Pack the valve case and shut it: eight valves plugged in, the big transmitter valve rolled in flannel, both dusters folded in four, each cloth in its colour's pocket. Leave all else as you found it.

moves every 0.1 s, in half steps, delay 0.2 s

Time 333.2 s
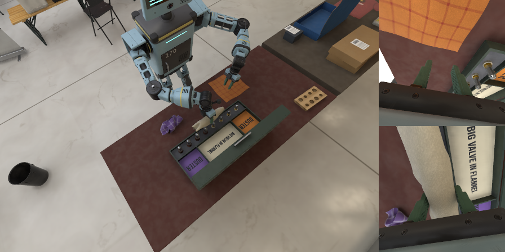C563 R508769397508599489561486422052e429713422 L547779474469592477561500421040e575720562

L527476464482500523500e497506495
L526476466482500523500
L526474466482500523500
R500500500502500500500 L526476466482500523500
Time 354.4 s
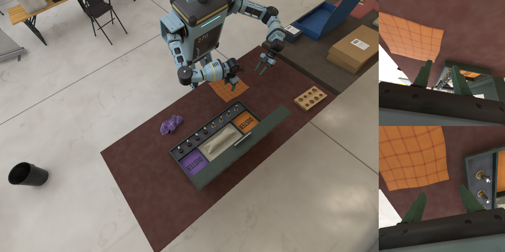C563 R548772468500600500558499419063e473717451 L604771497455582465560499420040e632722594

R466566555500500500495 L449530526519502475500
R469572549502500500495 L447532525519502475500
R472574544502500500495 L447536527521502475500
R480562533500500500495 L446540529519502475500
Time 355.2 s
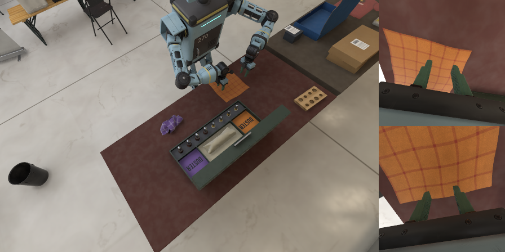C563 R536798487500600500557500418043e467733455 L581787509489599492558500418040e629721580

L471540515508502489500
L486522510
L495508503
L500500500500500500500
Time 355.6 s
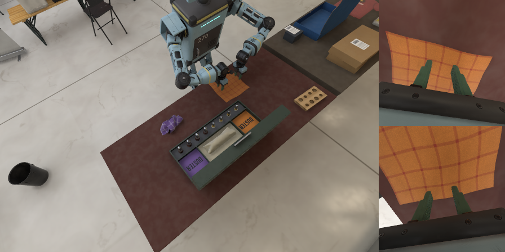C563 R536798487500600500557500418040e467733455 L573798513500600500557500418040e622728571

hold
R500502500 L500502500
R500510500 L500510500e499498496
R500520500 L500520500
R500532500 L500532500
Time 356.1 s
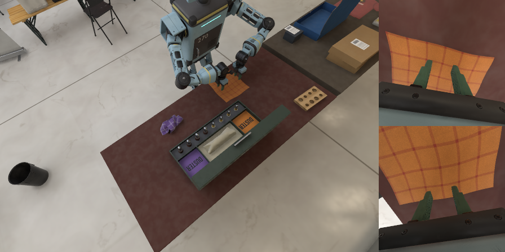C563 R536799487500600500557500418040e467733455 L573799513500600500557500418040e622728571

R500540500 L500540500
R500536500 L500534500
R500522500 L500520498
R500512500 L498512500
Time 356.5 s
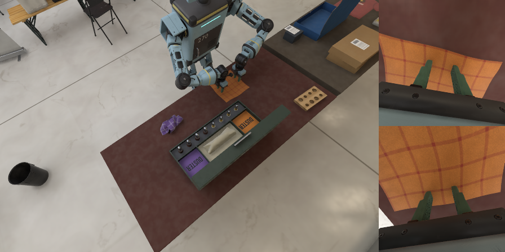C563 R536806487500600500557500418040e467736456 L573806513500600500557500418040e621730571

R500506502 L498508500
hold
hold
R500506502500500500495 L500506502500500500495
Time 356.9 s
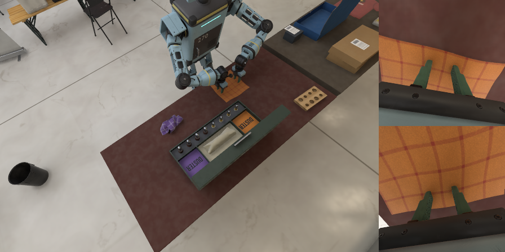C563 R536808487500600500557500418040e467737457 L573808513500600500557500418040e620732571

hold
R500506500500500500497
L500506500
R500506498500500500496 L500506500500500500495
hold
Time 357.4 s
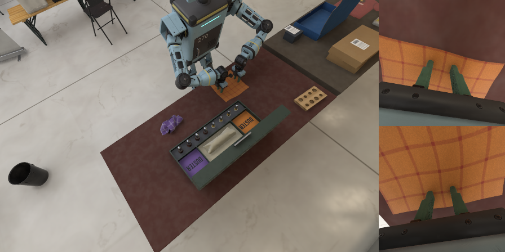C563 R536808487500600500557500418034e467738457 L573808513501600500557500418035e620732570

hold
hold
R500506500500500500495 L500506500500500500495
hold
R500506498500500500497 L502506500500500500497
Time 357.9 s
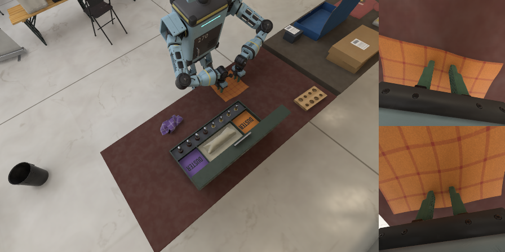C563 R536808487500600500557500418030e467738457 L573808513501600500557500418031e620732570

hold
R500506498500500498496 L502506498500500502496
hold
L502506500500500500497
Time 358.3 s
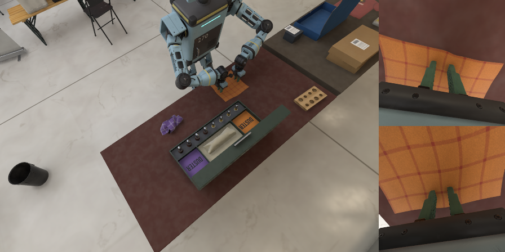C563 R536808487500600500557500418020e467738457 L573808513500600500556500417021e620732571

hold
R500506500500500500495 L500506500500500500497
hold
R500506498500500500495 L500506500502500500495
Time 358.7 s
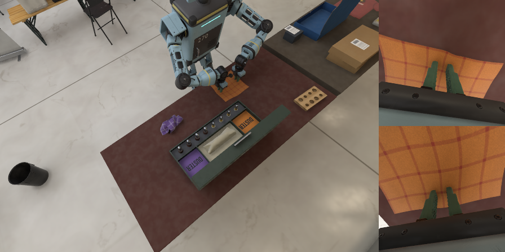C563 R536808487500600500557500418020e467738457 L573808513500600500556500417018e620732571

hold
R500506498500500500497 L502506500500500500497
hold
hold
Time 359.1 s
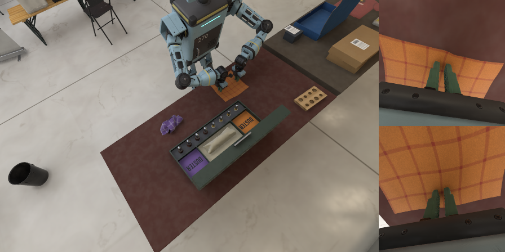C563 R536808488500600500557500418011e467738457 L573808513500600501556500417012e620732570

R500506500500502500497 L500506500500498500497
hold
R500506498500500500507 L500506502502500500507
hold
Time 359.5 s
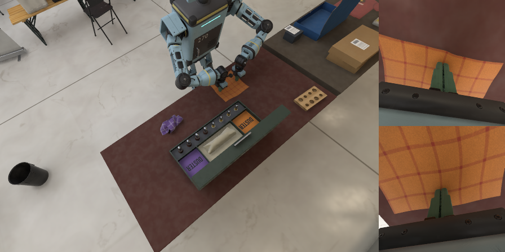C563 R536808487500600500557500418000e467738457 L573808513500600500557500418000e620732570

R500506500502500500497 L500506500500500500497
hold
R500506500500500500500
L502506502
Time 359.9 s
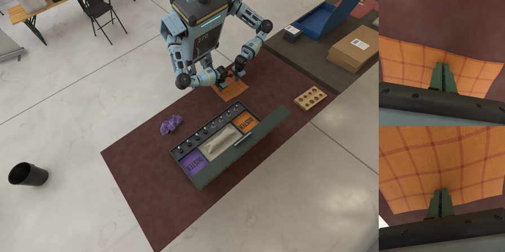C563 R536808487500600500557500418000e467738457 L573808513501600500557500418000e620732570

hold
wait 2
R498502500 L502500502
R498496500 L502496502
R500492500 L502490500
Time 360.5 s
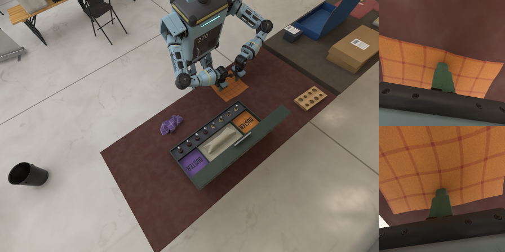C563 R536808487500600500557500418000e467738457 L573808513500600500557500418000e620732570

R500488500500500500519 L502488500500500500519
L502492502
hold
hold
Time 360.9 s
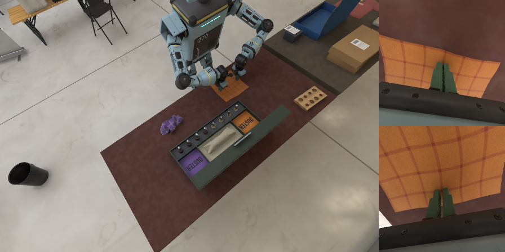C563 R536806487500600500557500418013e467737457 L574806513501600500557500418009e621731571

R500500500500500500520 L500502500500500500520
hold
hold
hold
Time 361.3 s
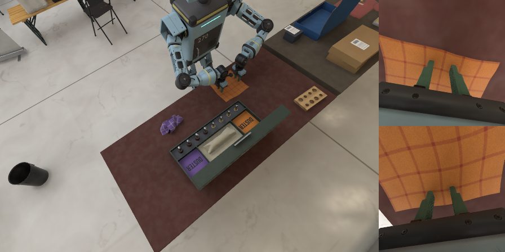C563 R536806487500600500557500418039e467737457 L574805513501600500557500418039e621731571

R500502500500500500520 L500500500500500500520
hold
hold
hold
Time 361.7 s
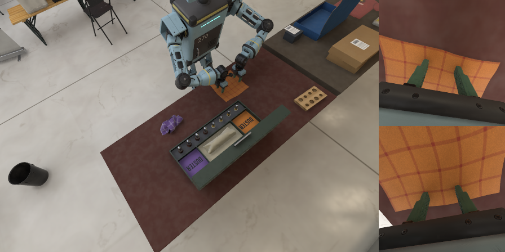C563 R536806487500600500557500418059e467737457 L574805513501600500557500418059e621731571

R500500500500500500519 L500502500500500500519
hold
hold
hold
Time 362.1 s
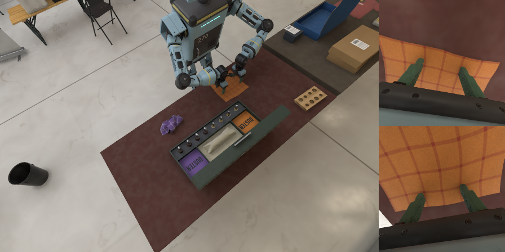C563 R536806487500600500557500418078e467737457 L574806513501600500557500418078e621731571

R500502500
R500506500 L498506500
R500510502 L498510500
R500510502 L500510500
R500506500 L500506500
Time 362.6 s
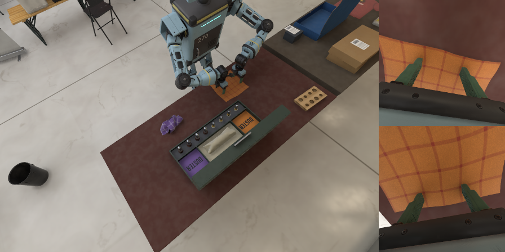C563 R536806487500600500557500418078e467737457 L574806513501600500557500418078e621731571

R500506500 L500504500
R500506500 L500504500
R500506500 L500506500
R500508500 L500508500
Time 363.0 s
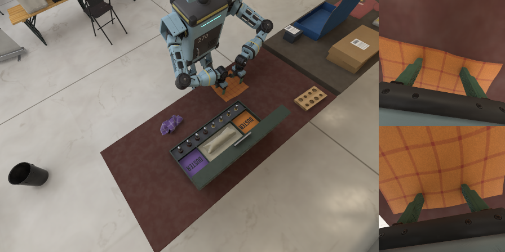C563 R536808487500600500557500418078e467738457 L574807513501600500557500418078e621732571

hold
R500508500500500500497 L500508500500500500497
hold
L500508500500500500497
R500508500500500500497
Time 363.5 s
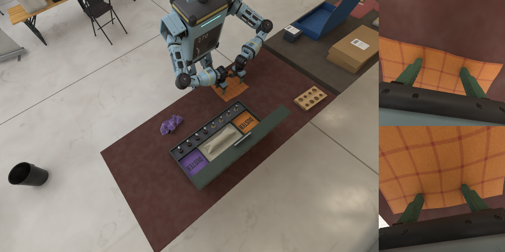C563 R536808487500600500557500418076e467738457 L574808513501600500557500418076e620732571

R500508500500500500496 L500508500500500502497
hold
R500508500500500500496 L500508500500500500497
hold
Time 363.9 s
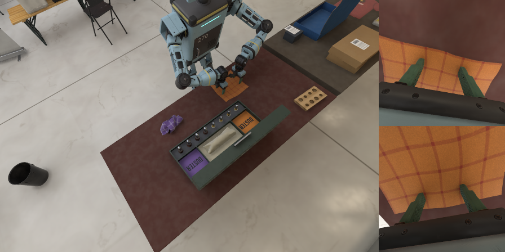C563 R536808487500600500557500418072e467738457 L574808513500600500557500418071e621732571

R500508500500500498495 L502508500500500500496
hold
R498508498500500500497 L502508502500500500496
hold
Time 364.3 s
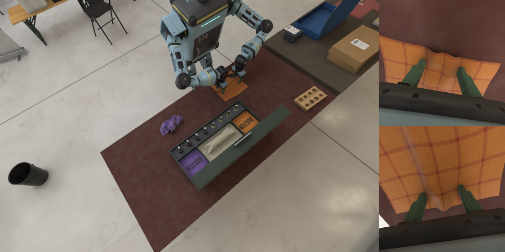C563 R536808488500600500557500418064e467738457 L574808513500600500556500417065e620732571

R500508498500500500496 L502508500500500500496
hold
R500508498500500500496 L502508500500500500496
hold
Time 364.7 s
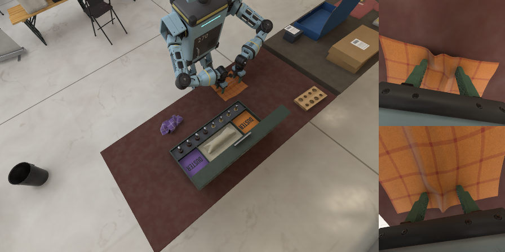C563 R536808488500600500557500418058e467738457 L573808513500600500556500417058e620732571

hold
hold
R498508500500500500495 L502508500500500500496
hold
hold
